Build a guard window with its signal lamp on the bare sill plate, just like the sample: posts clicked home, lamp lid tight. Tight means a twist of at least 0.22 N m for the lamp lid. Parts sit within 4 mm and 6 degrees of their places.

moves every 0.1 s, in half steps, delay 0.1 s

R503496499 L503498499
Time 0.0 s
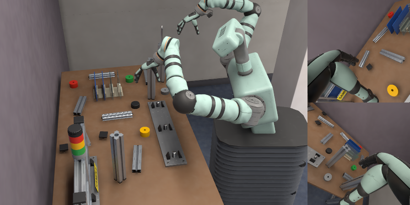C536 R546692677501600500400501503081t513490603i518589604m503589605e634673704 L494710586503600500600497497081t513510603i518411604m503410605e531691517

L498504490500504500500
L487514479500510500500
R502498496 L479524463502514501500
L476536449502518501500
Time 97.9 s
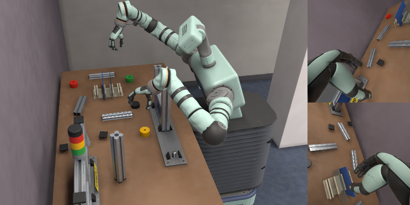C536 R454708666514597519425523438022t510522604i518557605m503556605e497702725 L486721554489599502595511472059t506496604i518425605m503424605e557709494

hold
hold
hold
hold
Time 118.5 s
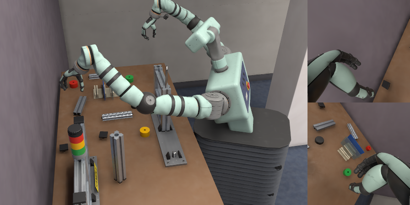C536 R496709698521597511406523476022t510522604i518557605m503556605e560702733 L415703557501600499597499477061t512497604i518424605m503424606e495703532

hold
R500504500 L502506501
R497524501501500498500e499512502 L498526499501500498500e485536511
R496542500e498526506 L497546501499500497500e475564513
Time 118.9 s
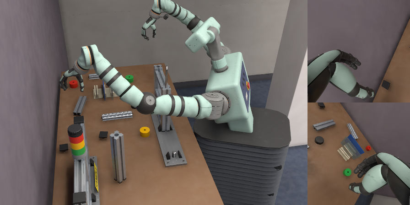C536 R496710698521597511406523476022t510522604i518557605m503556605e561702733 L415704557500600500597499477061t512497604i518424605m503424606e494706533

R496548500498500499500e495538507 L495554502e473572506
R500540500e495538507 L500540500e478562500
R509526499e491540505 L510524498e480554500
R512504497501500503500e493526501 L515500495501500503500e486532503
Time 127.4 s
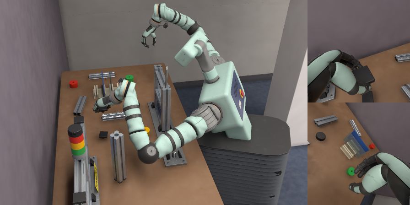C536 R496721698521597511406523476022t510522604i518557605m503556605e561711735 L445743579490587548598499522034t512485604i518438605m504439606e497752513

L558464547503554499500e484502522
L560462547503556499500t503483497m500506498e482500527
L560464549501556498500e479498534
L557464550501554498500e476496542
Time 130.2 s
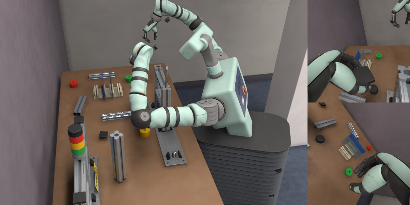C536 R498709698519597511405522476022t510522604i518557605m503556605e564700733 L484708619531587538577500437034t512485604i518438606m503439605e492717529

R498458499e507452490 L498458499t501486497i500510498m500504499e526442485
R498464499e506456492 L498464499t501489498i500508498m501503499e522450490
R500462500e506456492 L498462499e521450492
R501458498e506456492 L501460498e520448493
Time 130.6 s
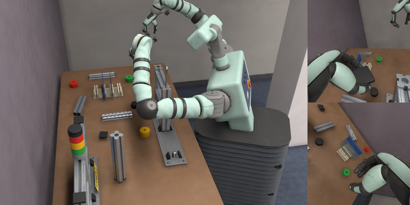C536 R497700698520597511405522476022t510522604i518557605m503556605e567688731 L483700619532587538577499437034t512485604i518438605m503439605e498703527

R501464498e502460490 L501464498e519452495
R498468499e501464492 L498468499e517456496
R497474501500500500500e501464492 L497472501501500498500e516458498
R497482501e502468494 L496482500e515464495
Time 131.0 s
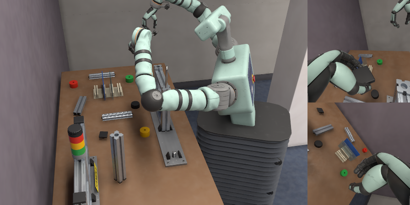C536 R497694698520597511405522476022t510522604i518557605m503556605e568679730 L483693619533587538577499437034t512485604i518438605m503439605e502692525

R498496499500500500500 L496496498e509484495
hold
hold
R500494500500500500500
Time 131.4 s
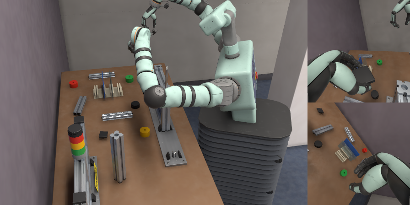C536 R496694698520597511406522476022t510522604i518557605m503556605e569678729 L482693619533586538577499437034t512485604i518438605m503439605e503690524

hold
L509492499500502500500
L515492506500508500500
L523494512500516500500
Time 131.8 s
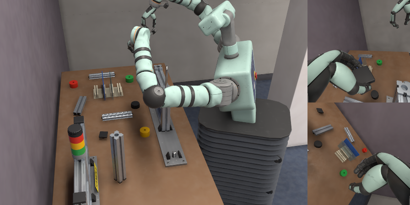C536 R496694698520597511406522476022t510522604i518557605m503556605e569678729 L483693620534586537576499435034t512485604i518438605m504439605e503690525

L533498519500524500500
L543502527500532500500
L551510534500538500500
L555520539500542500500
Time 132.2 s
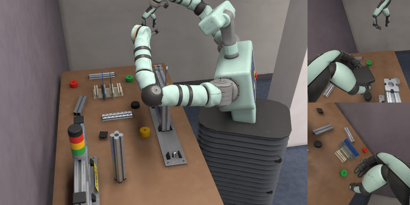C536 R496694698520597511406523476022t510522604i518557605m503556605e569678729 L492694626541587528558498419034t512485604i518438605m504439605e500692531

L553532540500546500500
L546540539500546500500t502488498
L540544534500542500500
L532542527500536500500
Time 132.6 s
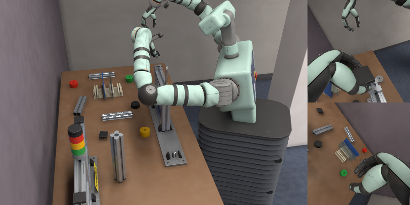C536 R496694698520597511406523476022t510522604i518557605m503556605e569677729 L502703635548587512528498404034t513485604i518438605m504439605e497700542

L523536518500528500500
L515530511500522500500
L507526503500514500500
L503520499500506500500
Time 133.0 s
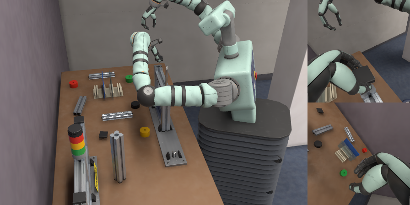C536 R496694699520597511406522476022t510522604i518557605m503556605e569677729 L505711638550587503511498401034t513485604i518438605m504439605e496706547

L501510498
hold
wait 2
L502498496499498497500
L500498496496494490500
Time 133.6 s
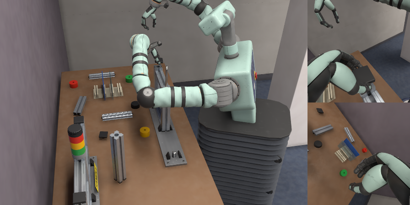C536 R496694699520597511406522476022t510522604i518557605m503556605e569677729 L505713638550587503510498401034t513485604i518438605m504439605e496707547

L497502497495492487500
L497504497495492487500
L498506495495492487500
L500508496495492487500
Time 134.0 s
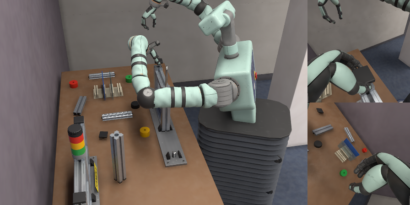C536 R496694698520597511406522476022t510522604i518557605m503556605e569677729 L504714637558581503515492401034t513485604i518438605m504439605e496708547

L500508496496494490500
L499506497498496495500
L501506498
hold
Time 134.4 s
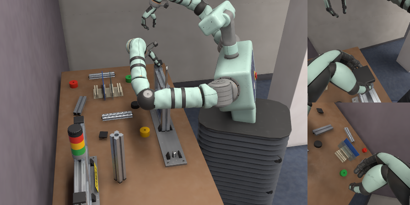C536 R496694698520597511406522476022t510522604i518557605m503556605e569677729 L504716637563577503519489402034t513485604i518438605m504439605e496709546

L503500497
L503500499
L501500498
L501500498
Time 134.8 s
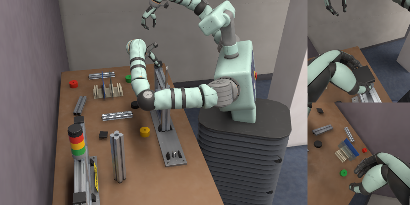C536 R496694698520597511406522476022t510522604i518557605m503556605e569677729 L504717637563578503519489402034t513485604i518438605m504439605e496709546

L503502497
hold
L503502497t501487498i499509498m500502500
L503506499t501486497i499510498m500503500
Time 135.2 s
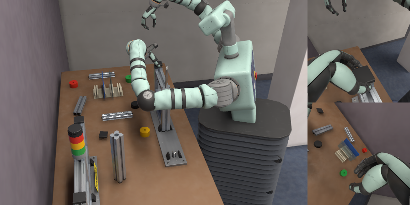C536 R496694699520597511406522476022t510522604i518557605m503556605e569677729 L504718637563578503519489402034t513485604i518438605m504440605e496710546

L501498498500500500500t502484497i499511498
L502496496
hold
hold
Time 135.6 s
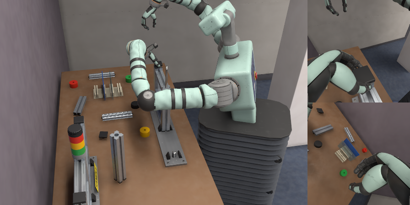C536 R496694698520597511406522476022t510522604i518557605m503556605e569678729 L504718637563578504519489402034t513485604i518438605m504440605e496710546

hold
Lt501484497m500505499
L501498498
L499500497
L500500496
hold
L502500494
L504500495
hold
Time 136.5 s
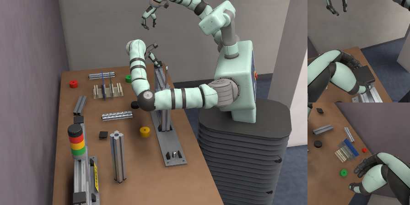C536 R496694699520597511406522476022t510522604i518557605m503556605e569677729 L504718637563578504519489402033t513485604i518438605m504440605e496710545

L505500498
L504500500
L502500501
hold
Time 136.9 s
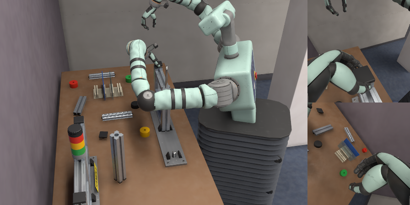C536 R496694698520597511406522476022t510522604i518557605m503556605e569677729 L504718637563578504519489402033t513485604i518438605m503441605e496710546

L501500498
hold
L502500496
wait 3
L502502496
L502506496
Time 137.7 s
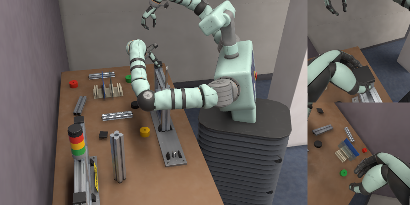C536 R496694699520597511406522476022t510522604i518557605m503556605e569677729 L504718637563578504519489402033t513485604i518438605m504441605e496710546

L502508496
L502510496
L501498498500500500500
hold
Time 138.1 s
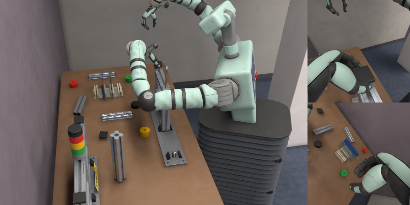C536 R496694699520597511406522476022t510522604i518557605m503556605e569678729 L504718637563578504519490402033t513485604i518438605m504441605e496710546

L502498496
hold
hold
hold
L500500496
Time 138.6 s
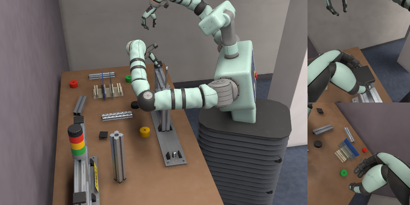C536 R496694699520597511406522476022t510522604i518557605m503556605e569677729 L504718637563578504519490402033t513485604i518438605m503441605e496710545

hold
L501500494
hold
L502502496
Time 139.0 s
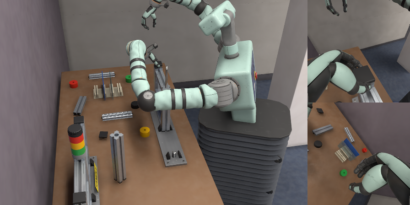C536 R496694699520597511406522476022t510522604i518557605m503556605e569677729 L504718637563578504519490402033t513484604i518437605m504441605e496710545

L503502497
L505500498
L504500500
hold
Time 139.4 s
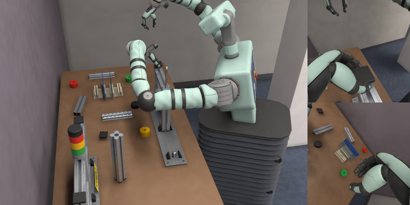C536 R496694698520597511406523476022t510522604i518557605m503556605e569677729 L504718637563578504519490402033t513485604i518438605m503441604e496710545

L502500501
L500500500
L499500497
L502502496
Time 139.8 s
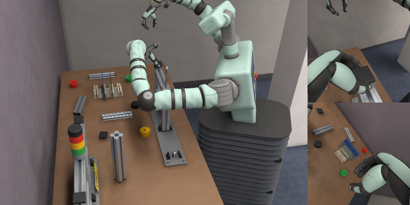C536 R496693698520597511406522476022t510522604i518557605m503556605e569677729 L504718637563578504519490402032t513485604i518438605m503442605e496710546

hold
L502500496
hold
hold
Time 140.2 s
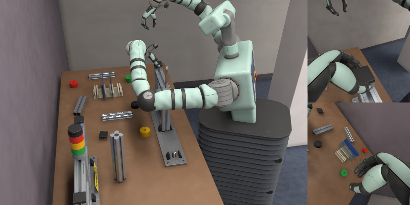C536 R496694699520597511406522476022t510522604i518557605m503556605e569677729 L504718637563578504519490402032t513485604i518438605m504442605e496710545

hold
L500500496
L498500495
hold
L501502494
L502502494
